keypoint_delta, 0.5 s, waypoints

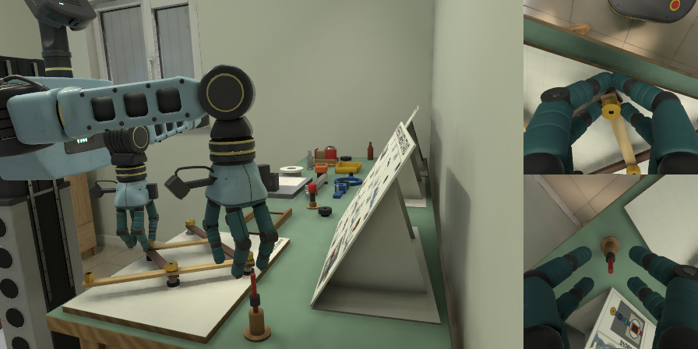R -42 212 485, 0 100 0, -54 0 84, 35, tips 19 -26 131, 19 26 131, -19 26 131, -19 -27 131. L -274 283 755, 0 100 0, 6 0 100, 0, tips 18 6 130, 19 -5 130, -19 -16 131, -19 17 131. Base. Camera 326, -1 20 98, 100 5 0

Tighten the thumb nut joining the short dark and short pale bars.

R500500500498500504502500496i500500500m500500500r500500500 L500500500502500534498500467t500518501i500480501m500489500r500509500 B500500500
